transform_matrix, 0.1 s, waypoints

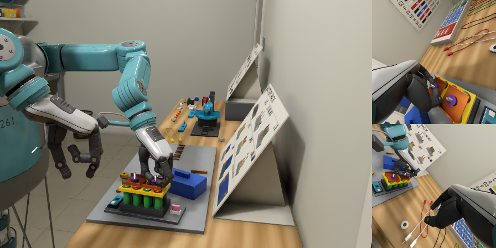R 440 -265 197, 0 0 -100, 97 24 0, 12, tips 15 28 125, 15 66 125, 6 44 74. L 530 -71 83, -1 0 -100, -85 53 1, 5, tips 18 -32 106, 18 -60 108, 6 -44 64. Camera 700 -760 442, -14 95 -28, 99 15 2
right matrix: -0.243 0.970 0.002 0.440 0.970 0.243 0.004 -0.265 0.003 0.002 -1.000 0.197; gripper: 0.012; thumb: 0.015 0.028 0.125; index: 0.015 0.066 0.125; middle: 0.006 0.044 0.074
left matrix: -0.529 -0.849 -0.011 0.530 -0.849 0.529 -0.002 -0.071 0.007 0.009 -1.000 0.083; gripper: 0.005; thumb: 0.018 -0.032 0.106; index: 0.018 -0.060 0.108; middle: 0.006 -0.044 0.064

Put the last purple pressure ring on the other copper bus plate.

right matrix: -0.243 0.970 0.002 0.440 0.970 0.243 0.004 -0.264 0.003 0.002 -1.000 0.197; thumb: 0.016 0.028 0.124; index: 0.016 0.066 0.125; middle: 0.006 0.044 0.075
left matrix: -0.530 -0.848 -0.001 0.530 -0.848 0.530 0.006 -0.071 -0.005 0.004 -1.000 0.082; gripper: 0.000; thumb: 0.018 -0.035 0.105; index: 0.019 -0.057 0.106; middle: 0.006 -0.044 0.065
